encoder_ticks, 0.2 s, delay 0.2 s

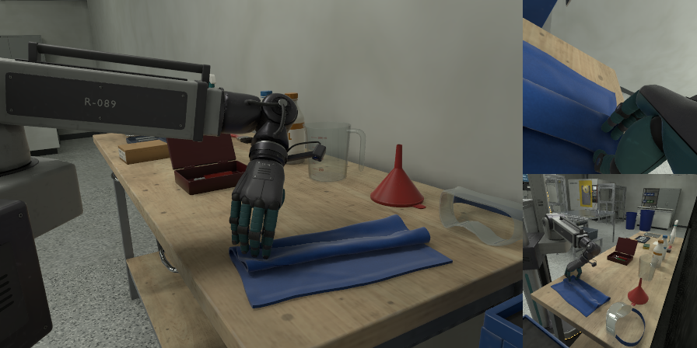R joints 60 80 9 -39 -102 108, 159 -429 28, -13 10 -99, -98 -17 11, 24, tips 15 28 121, 21 67 123, 4 67 123, -13 67 120, -28 69 108. Torso joints 697. Camera -396 -612 311, 91 30 -27, 30 -95 -4
2726,2962,9,1608,886,3274,24,15,28,121,21,67,123,4,67,123,-13,67,120,-28,69,108,697

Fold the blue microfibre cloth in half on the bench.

2726,2957,9,1609,892,3276,14,16,37,118,20,63,122,4,64,122,-13,62,120,-28,64,108,697
